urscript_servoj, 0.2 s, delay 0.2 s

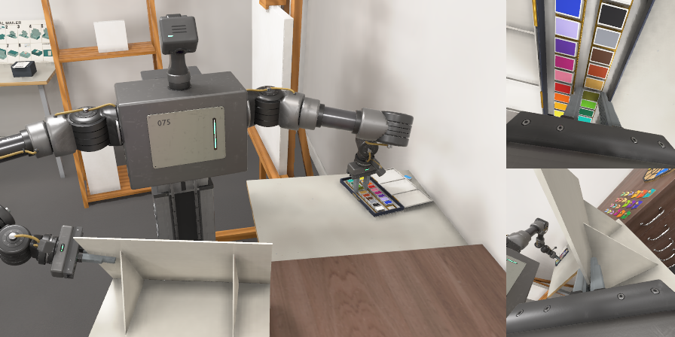R joints 83 82 -103 125 -11 31 -83, 418 -247 1065, 18 95 -27, 81 -30 -50, 3. L joints 82 57 121 109 60 -14 -71, 7 665 825, -12 7 -99, 3 -100 -8, 29. Torso joints 754. Base. Camera 1306 -180 1798, -82 26 -51, 30 95 0
servoj([1.4496, 1.4246, -1.7896, 2.1762, -0.1889, 0.5474, -1.4539]) # right
rq_move(248) # right
servoj([1.4337, 0.9945, 2.1147, 1.8937, 1.0450, -0.2414, -1.2350]) # left
rq_move(187) # left
set_torso([0.754])
set_base([0.000, 0.000, 0.0000])

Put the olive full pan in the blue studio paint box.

servoj([1.4414, 1.4246, -1.7925, 2.1719, -0.1692, 0.5557, -1.4561]) # right
rq_move(255) # right
servoj([1.4519, 1.1026, 2.1292, 1.8222, 1.1356, -0.1714, -1.2992]) # left
rq_move(152) # left
set_base([0.000, 0.000, 0.0001])
